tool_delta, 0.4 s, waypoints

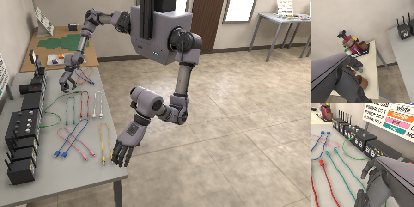R -538 816 1265, 31 94 -16, -67 10 -73, 14, tips 15 26 108, 23 66 109, 5 43 74, -11 40 66, -27 37 59. L -69 635 575, 0 100 0, 67 0 74, 96, tips 15 12 123, 26 -106 124, 5 -106 125, -16 -106 122, -40 -102 103. Base. Camera 897, 4 57 82, 100 -6 0

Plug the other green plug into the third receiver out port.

R458442523526490466500t500500500i501501500m500500500r500500500l499500499 L500500500t500500500i500500500m500500500l500500500 B500500500
